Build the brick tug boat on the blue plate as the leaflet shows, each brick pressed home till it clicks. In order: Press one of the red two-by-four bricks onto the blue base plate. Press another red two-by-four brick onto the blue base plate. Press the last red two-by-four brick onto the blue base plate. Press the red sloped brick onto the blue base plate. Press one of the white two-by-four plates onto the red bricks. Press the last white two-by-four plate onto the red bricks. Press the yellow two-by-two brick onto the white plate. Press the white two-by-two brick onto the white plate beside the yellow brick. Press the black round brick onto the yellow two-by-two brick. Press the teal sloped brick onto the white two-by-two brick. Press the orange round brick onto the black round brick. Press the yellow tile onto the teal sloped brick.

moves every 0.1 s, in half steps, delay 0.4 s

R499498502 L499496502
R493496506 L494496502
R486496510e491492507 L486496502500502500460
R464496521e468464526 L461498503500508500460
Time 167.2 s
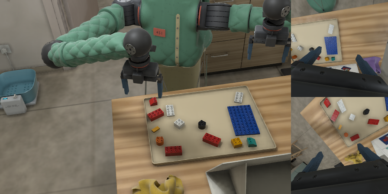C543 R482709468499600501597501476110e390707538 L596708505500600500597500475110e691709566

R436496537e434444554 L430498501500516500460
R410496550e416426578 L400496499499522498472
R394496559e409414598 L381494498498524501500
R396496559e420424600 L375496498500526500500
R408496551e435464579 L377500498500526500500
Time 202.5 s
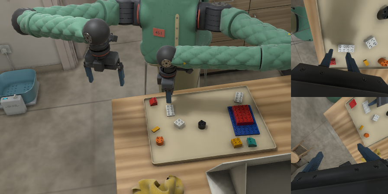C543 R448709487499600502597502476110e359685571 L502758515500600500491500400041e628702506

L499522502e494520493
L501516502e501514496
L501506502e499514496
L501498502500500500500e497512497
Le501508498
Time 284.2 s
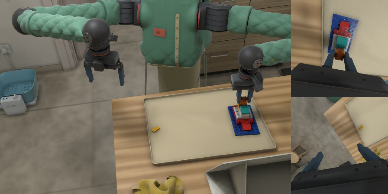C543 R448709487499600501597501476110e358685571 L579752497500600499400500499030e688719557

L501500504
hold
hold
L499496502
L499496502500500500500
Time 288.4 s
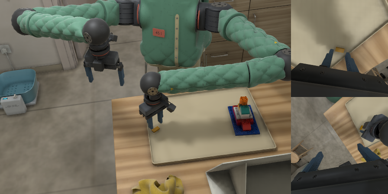C543 R448709487499600501597501476110e358685571 L490763482500600500421500438038e614707500

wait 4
L502498501
hold
hold
hold
L501502502
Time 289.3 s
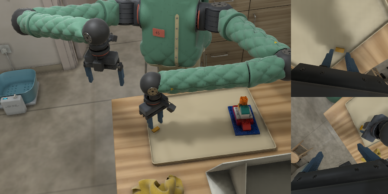C543 R448709487499600501597501476110e358685571 L490763482500600500421500438038e615707500

L501510504
L501522504
L501528502
L501522502
L499512502
L499504504
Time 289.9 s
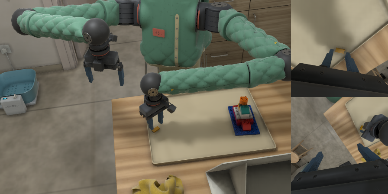C543 R448709487499600501597501476110e358685571 L490765482500600500421500438038e615708500

L501500504
L501498502
L501498502500500500497
L501498502500500500496
hold
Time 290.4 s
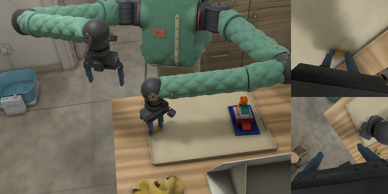C543 R448709487499600501597501476110e358685571 L490770482500600500421500438038e615710499

L501496502500500500497
hold
L501498502500500500497
L501498502
hold
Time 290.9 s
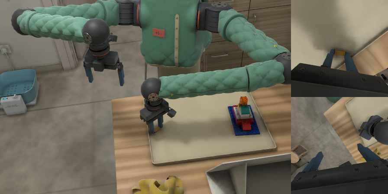C543 R448709487499600501597501476110e358685571 L490770482500600500421500438034e615711499

L501496502500500500496
L501496502500500500509
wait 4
L501486502
L507470502e501488502
L526442505498506501500e515474510
L550418507498512501500
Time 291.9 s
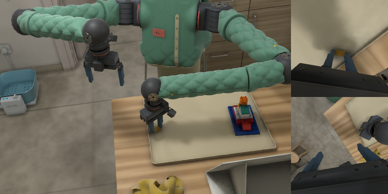C543 R448709487499600501597501476110e358685571 L490770482500600500421500438031e615710499

L584408510500516500500
L611410510502522499500e594484544
L627424514502526499500e605492554
L633442514502526499500e604504558
L630468513501526498500e602518560
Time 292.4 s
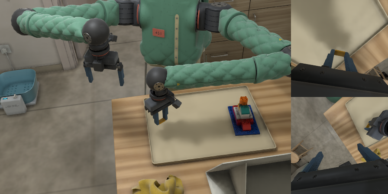C543 R448709487499600501597501476110e358685571 L497757483500600499418499443031e620705502

L629490513499528498500e597528564
L629500513499528498500e597532570
L630498513502526499500e595530577
L627496514502526499500
L625496515499526498500
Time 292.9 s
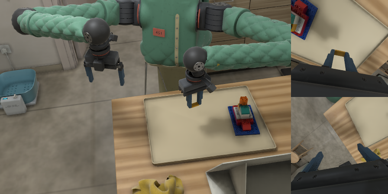C543 R448709487499600501597501476110e358685571 L532742486500600500407499464031e649703518

L614496513499524498500
L594498511499520498500
L562500507499514498500
L533502505500508500500
L511510501
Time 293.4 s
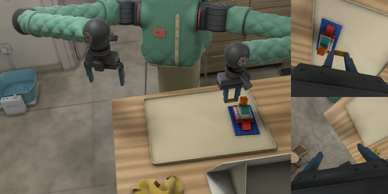C543 R448709487499600501597502476110e358685571 L571742490499600500400499491031e680713546

L501518502
L499512502
hold
L499496502
hold
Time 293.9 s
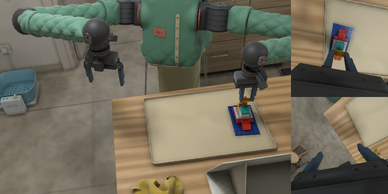C543 R448709487499600501597501476110e358685571 L580745491499600500400499498031e685717553

hold
hold
hold
L497496503
Le493494491
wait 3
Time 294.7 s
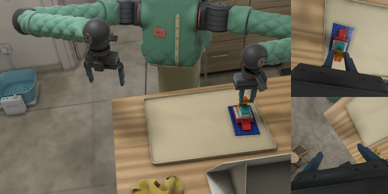C543 R448709487499600501597502476110e358685571 L580745491499600500400499498031e685717554

L499502502500500500507
L497510505
L497520505
L499526504
L499522504
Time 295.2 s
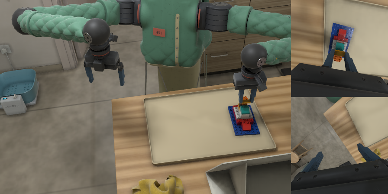C543 R448709487499600501597502476110e358685571 L580745491499600500400499498031e685717554

L499514504
L499504502
hold
hold
hold
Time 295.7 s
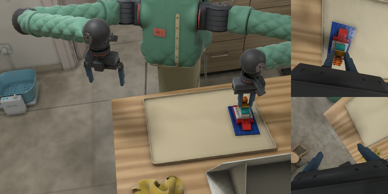C543 R448709487499600501597502476110e358685571 L580752491499600500400499498031e686718554

hold
L499498504
L500500508
L498500509
L498502507
L499504504
L499508502
L499512502
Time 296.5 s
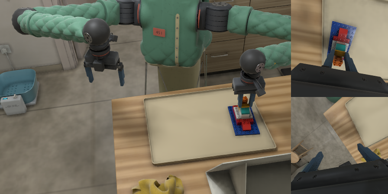C543 R448709487499600501597502476110e358685571 L580752492499600500400499498031e686719555

L499512502
L499512502
hold
L499506502
L499502502
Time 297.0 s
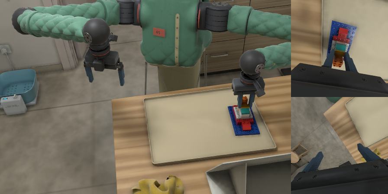C543 R448709487499600501597502476110e358685571 L580753492499600499400499498031e687719555

hold
L499500502
hold
hold
L499496502
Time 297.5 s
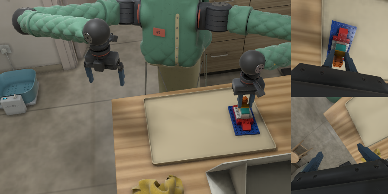C543 R448709487499600501597502476110e358685571 L580753492499600499400499498031e687719555

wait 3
L499496502500500500514
L499496502500500500510
hold
hold
L499496502
L499492502
L499480502
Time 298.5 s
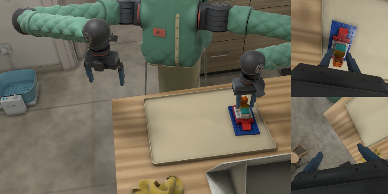C543 R448709487499600501597502476110e358685571 L580753492499600500400499498041e687719555

L499458502
L499438504499500498540
L499422502499500498540
L501416502500500500540
L505416503500500500540e488474487
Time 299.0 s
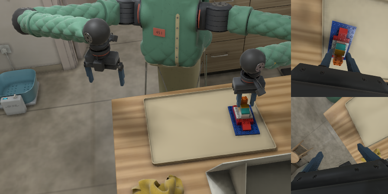C543 R448709487499600501597502476110e358685571 L580749492499600500400499498041e686718554

L515424508500500500530
L535436515
L555456520
L562476522
L556490522
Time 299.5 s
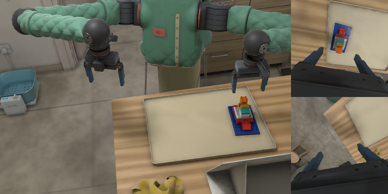C543 R448709487499600501597502476110e358685571 L581728492499600500400499498110e684713553

L535496515
L515498508
L503498503
hold
hold
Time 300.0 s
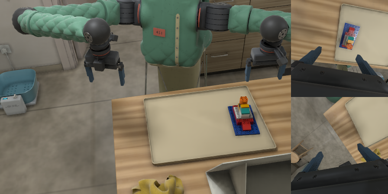C543 R449709487499600501597502476110e358685571 L596723497499600500400499498110e691716563

hold
hold
hold
hold
hold
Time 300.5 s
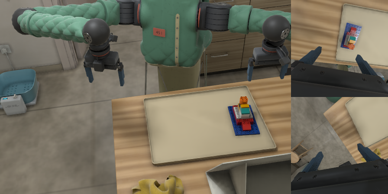C543 R448709487499600501597502476110e358685571 L596723497499600500400499498110e691716564

hold
hold
hold
hold
hold
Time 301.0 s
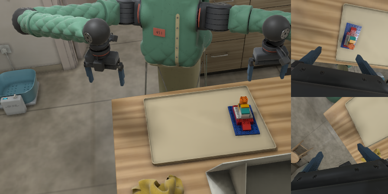C543 R448709487499600501597502476110e358685571 L596723497500600500400499498110e691716564

hold
hold
hold
hold
hold
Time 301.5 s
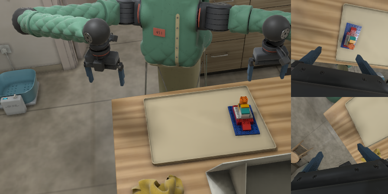C543 R448709487499600501597502476110e358685571 L596723497499600500400499498110e691716564

done
